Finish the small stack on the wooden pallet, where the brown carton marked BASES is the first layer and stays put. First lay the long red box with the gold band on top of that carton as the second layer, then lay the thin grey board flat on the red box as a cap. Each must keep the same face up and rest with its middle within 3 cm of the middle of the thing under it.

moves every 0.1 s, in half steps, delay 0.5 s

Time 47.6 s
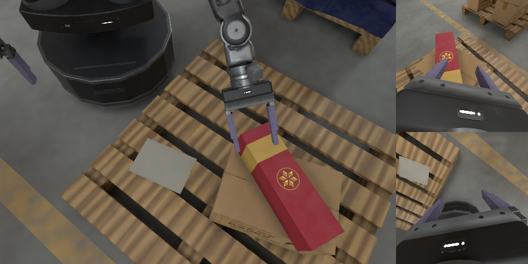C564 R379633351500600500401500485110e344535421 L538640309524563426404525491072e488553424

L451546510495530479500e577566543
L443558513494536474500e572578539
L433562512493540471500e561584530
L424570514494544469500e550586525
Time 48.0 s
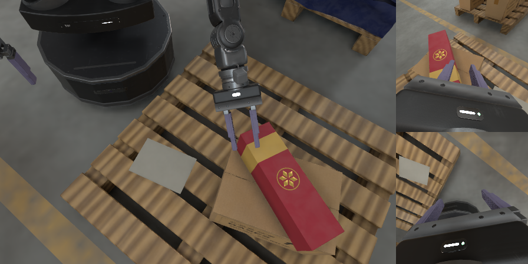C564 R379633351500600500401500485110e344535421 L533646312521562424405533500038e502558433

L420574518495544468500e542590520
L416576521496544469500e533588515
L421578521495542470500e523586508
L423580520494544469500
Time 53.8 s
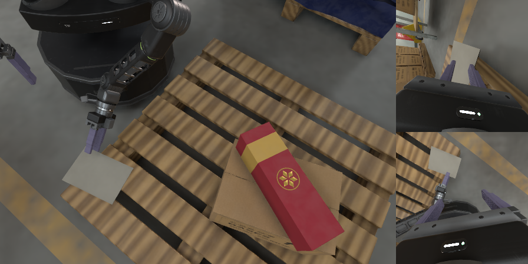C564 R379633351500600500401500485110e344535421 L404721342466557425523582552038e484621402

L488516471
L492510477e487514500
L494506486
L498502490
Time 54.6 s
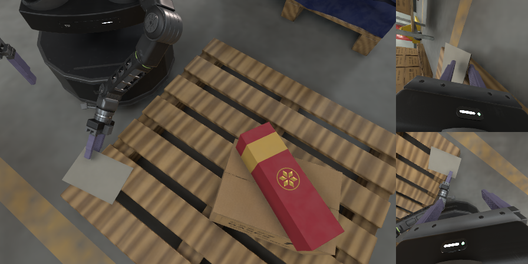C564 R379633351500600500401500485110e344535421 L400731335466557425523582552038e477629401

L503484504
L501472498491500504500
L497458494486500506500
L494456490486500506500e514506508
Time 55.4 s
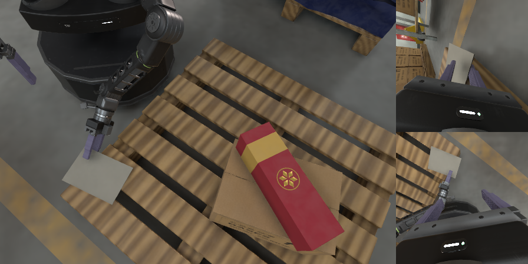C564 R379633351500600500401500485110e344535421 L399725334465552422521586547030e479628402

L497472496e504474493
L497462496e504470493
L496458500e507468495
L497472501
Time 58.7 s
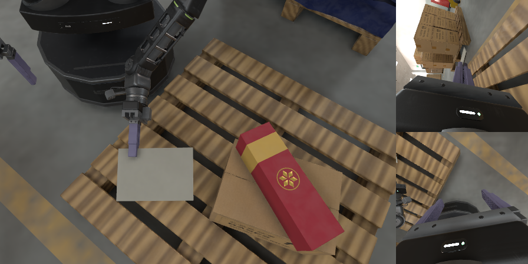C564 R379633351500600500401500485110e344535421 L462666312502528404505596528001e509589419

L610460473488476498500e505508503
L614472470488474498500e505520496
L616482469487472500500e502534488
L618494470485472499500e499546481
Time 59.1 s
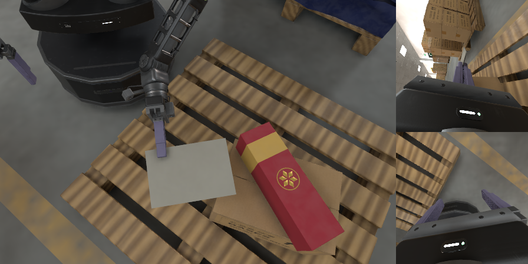C564 R379633351500600500401500485110e344535421 L486652306517521404502598521001e511582425

L617504472486472497500e494556474
L604514479488474498500e490558472
L587522485489476499500e488560476
L561524492492482498500e485550476
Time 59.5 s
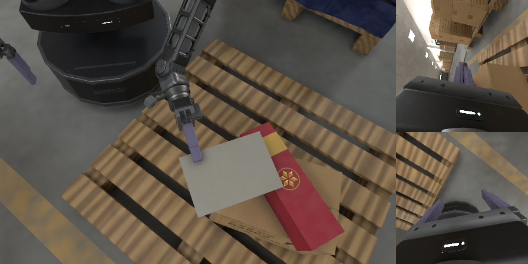C564 R379633351500600500401500485110e344535421 L510644300534512407500599513001e513586425

L537526495495490497500e487542482
L516526500
L504528502500498500500
L499518502
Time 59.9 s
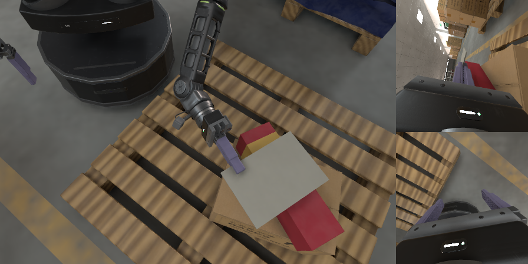C564 R379633351500600500401500485110e344535421 L535646294552503415499600503001e511598420

L500512500
hold
hold
L497496501
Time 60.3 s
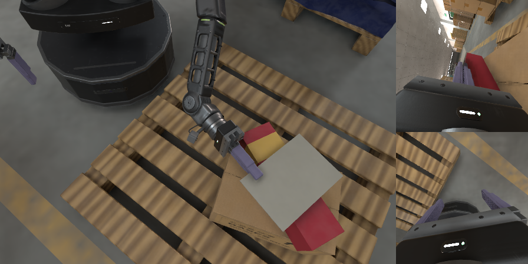C564 R379633351500600500401500485110e344535421 L542653293558500419500600500001e509604417

hold
hold
hold
hold
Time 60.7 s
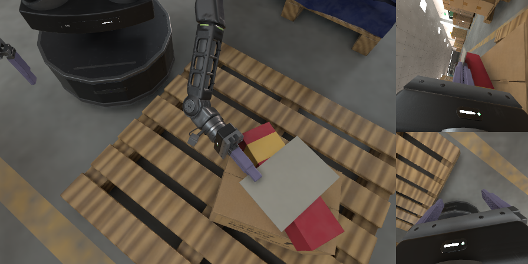C564 R379633351500600500401500485110e344535421 L542655293558500419500600500001e509606417

L499496502
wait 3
L499496502500500500519
hold
hold
L498498499
hold
hold
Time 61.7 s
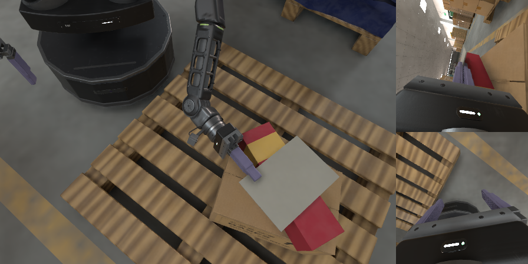C564 R379633351500600500401500485110e344535421 L542655293558500419500600500001e509605417

hold
hold
L497498505500500500540
L494500511500500500540
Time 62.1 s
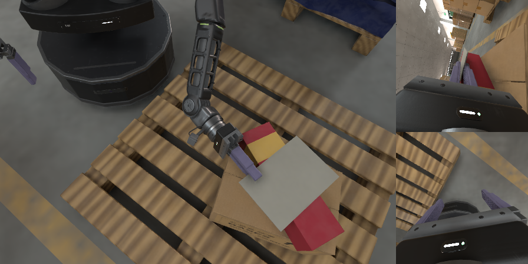C564 R379633351500600500401500485110e344535421 L542655293558500419500600500020e509605417

L488500523500500500540
L477498535498500499540
L469496545498500499540e519486524
L464494551500500500540
L462488554500500500540
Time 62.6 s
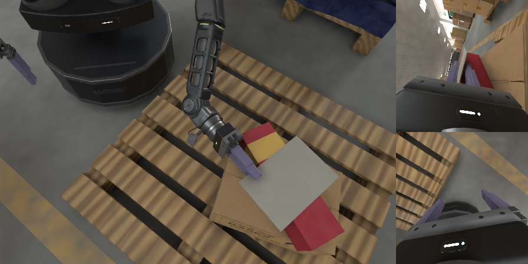C564 R379633351500600500401500485110e344535421 L542655294558500419500600500020e509605417

L457480559500500500540
L458474557498500499540
L461472552498500499540e510476519
L471478541e510482519
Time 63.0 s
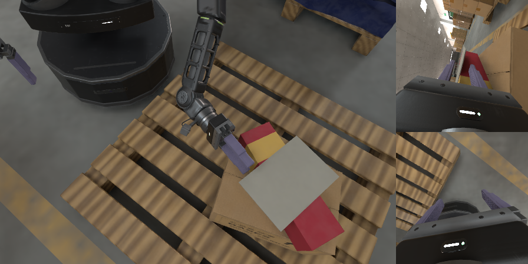C564 R379633351500600500401500485110e344535421 L535655303558500419500600500052e513601422

L480482528
L488488514
L496494507
hold
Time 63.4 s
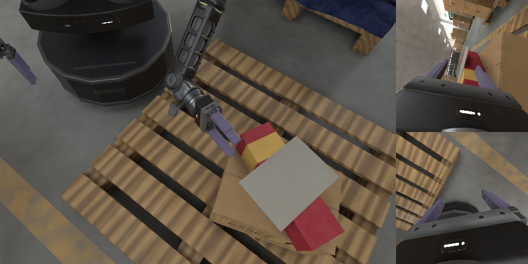C564 R379633351500600500401500485110e344535421 L526650315558500418499600500088e516594427

hold
hold
L493496505
L485492510500504500500
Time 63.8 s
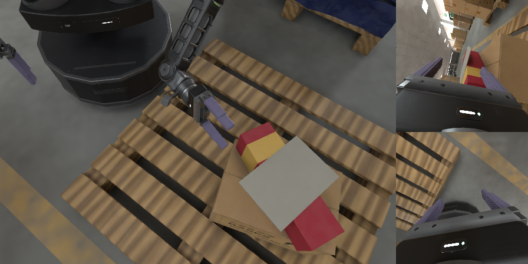C564 R379633351500600500401500485110e344535421 L523648319558500418500600499110e516591429

L474486520500508500500
L464482529500512500500
L452476538500516500500
L446472541500518500500e506466531
L450476539498516499500
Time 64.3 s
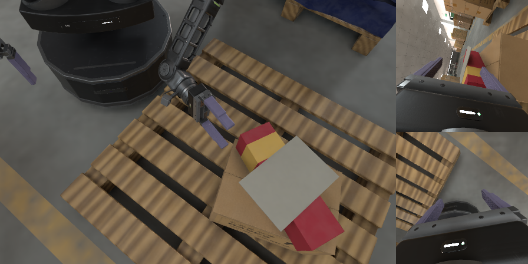C564 R379633351500600500401500485110e344535421 L522648320558500418500600499110e517590429

L459484530498514499500
L473488522500510500500
L484492514500506500500
L492494507
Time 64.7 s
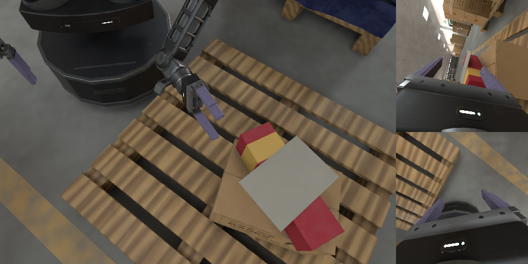C564 R379633351500600500401500485110e344535421 L514644327549500413499600500110e518583435

hold
hold
hold
hold
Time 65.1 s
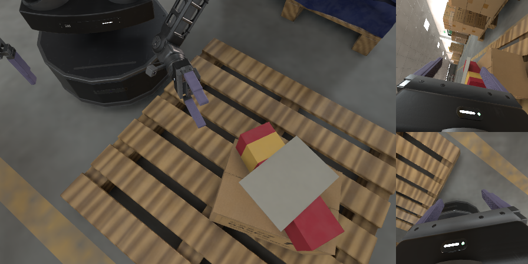C564 R379633351500600500401500485110e344535421 L506641333541500409499600500110e518579438

hold
hold
hold
hold
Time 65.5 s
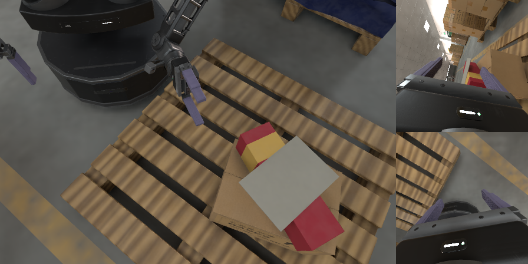C564 R379633351500600500401500485110e344535421 L505641334540500408499600500110e518579438

hold
hold
hold
hold
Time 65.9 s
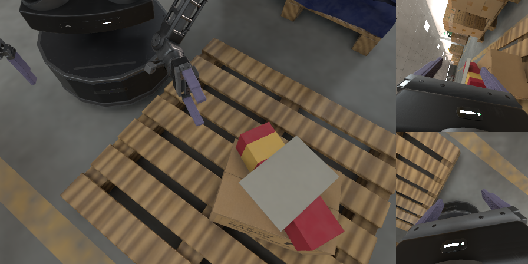C564 R379633351500600500401500485110e344535421 L505641334540500408499600500110e518579438

hold
hold
hold
hold
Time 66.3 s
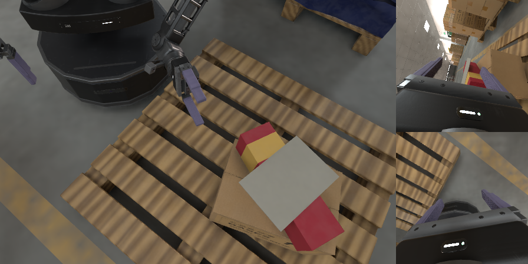C564 R379633351500600500401500485110e344535421 L505641334540500408499600500110e518579438

done
